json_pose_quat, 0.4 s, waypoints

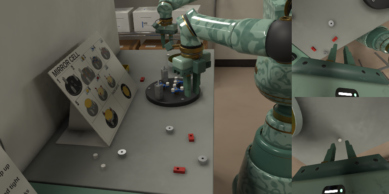R 561 -379 61, 0 0 -100, 95 -32 0, 31. L 384 327 155, 0 0 -100, -73 -68 0, 22. Base. Camera 330 1147 587, 21 -85 -48, -98 -20 -8
{"right": {"position": [0.561, -0.379, 0.061], "rotation": [0.001, -0.813, -0.582, 0.000], "gripper": 0.031}, "left": {"position": [0.384, 0.327, 0.155], "rotation": [0.001, -0.918, 0.397, -0.001], "gripper": 0.022}, "base": [0.000, 0.000, 0.000]}

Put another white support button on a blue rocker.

{"right": {"position": [0.557, -0.379, 0.017], "rotation": [0.001, -0.811, -0.586, 0.001], "gripper": 0.030}}
